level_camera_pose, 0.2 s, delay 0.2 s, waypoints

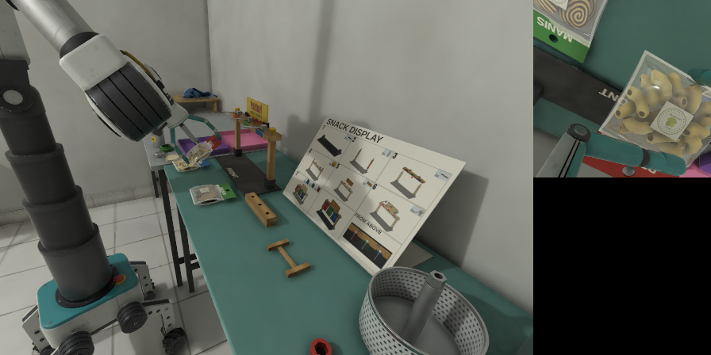R -203 330 832, 49 84 24, -42 -2 91, 130, tips 0 53 155, 70 39 199, -70 39 199. Base. Camera 441, 2 45 89, 100 -4 0
R449583458549584524458498591130t500500500i500500500m500500500 B500500500

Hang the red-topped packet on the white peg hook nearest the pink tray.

R452573466572560535457499590116i484498502m516497502 B500499500
